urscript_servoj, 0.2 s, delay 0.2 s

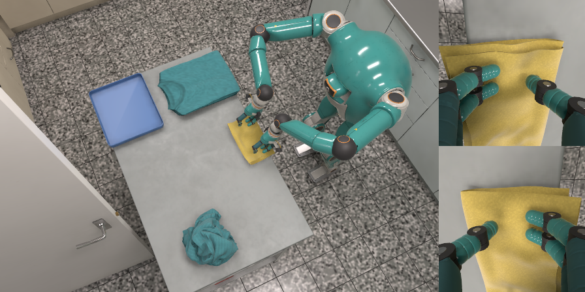R joints 91 45 -72 99 -118 81 75, 559 -77 28, 37 0 -93, -93 0 -37, 30, tips 0 -24 145, 12 23 146, -12 23 146. L joints 115 46 -105 100 -104 58 86, 556 79 27, 37 0 -93, 93 1 37, 29, tips 0 24 145, 12 -21 146, -12 -23 146. Torso joints 447. Base. Camera 1028 694 1794, -16 -37 -92, -91 42 -1
servoj([1.5835, 0.7819, -1.2529, 1.7280, -2.0667, 1.4151, 1.3174]) # right
rq_move(194) # right
set_thumb([0.000, -0.024, 0.145]) # right
set_index([0.012, 0.023, 0.146]) # right
set_middle([-0.012, 0.023, 0.146]) # right
servoj([1.9994, 0.8040, -1.8281, 1.7469, -1.8224, 1.0168, 1.4957]) # left
rq_move(197) # left
set_thumb([0.000, 0.024, 0.145]) # left
set_index([0.012, -0.021, 0.146]) # left
set_middle([-0.012, -0.023, 0.146]) # left
set_torso([0.447])
set_base([0.000, 0.000, 0.0000])

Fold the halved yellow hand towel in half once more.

servoj([1.5800, 0.7892, -1.2518, 1.7617, -2.0689, 1.4281, 1.3405]) # right
set_thumb([0.000, -0.025, 0.145]) # right
set_index([0.012, 0.023, 0.147]) # right
set_middle([-0.012, 0.023, 0.147]) # right
servoj([2.0006, 0.8099, -1.8289, 1.7721, -1.8330, 1.0214, 1.5172]) # left
rq_move(190) # left
set_index([0.012, -0.026, 0.147]) # left
set_middle([-0.012, -0.023, 0.147]) # left
